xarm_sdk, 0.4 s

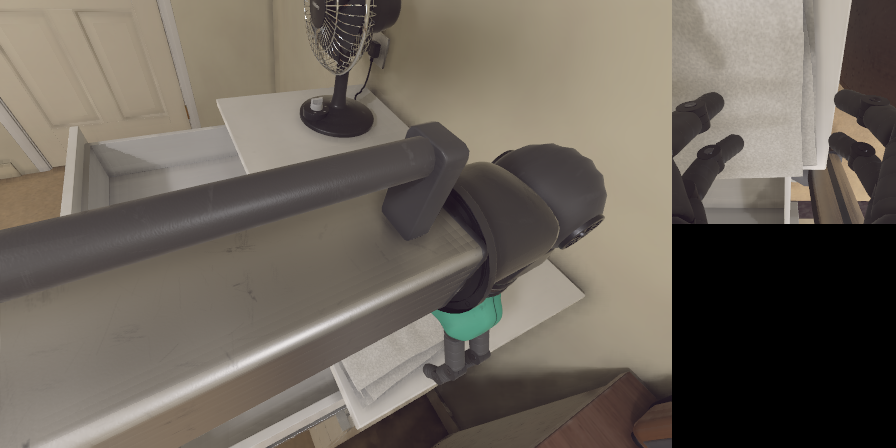R 83 -817 226, 0 0 -100, -100 -3 0, 80, tips 19 -51 147, 18 45 147, -18 44 147, -18 -41 146. Camera 13 -608 602, 55 -37 -75, -43 -89 12
arm.set_servo_cartesian([83.4, -816.6, 226.1, -179.8, 0.0, -88.3])
arm.set_gripper_position(539)
arm.move_thumb(18.6, -51.2, 147.0)
arm.move_index(18.4, 44.7, 146.8)
arm.move_middle(-18.4, 43.8, 146.8)
arm.move_ring(-18.4, -41.3, 146.5)

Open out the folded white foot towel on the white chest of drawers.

arm.set_servo_cartesian([82.8, -817.1, 225.9, -180.0, -0.1, -88.3])
arm.set_gripper_position(399)
arm.move_thumb(18.6, -36.8, 147.0)
arm.move_index(18.4, 37.3, 146.8)
arm.move_middle(-18.4, 37.5, 146.8)
arm.move_ring(-18.4, -37.3, 146.5)
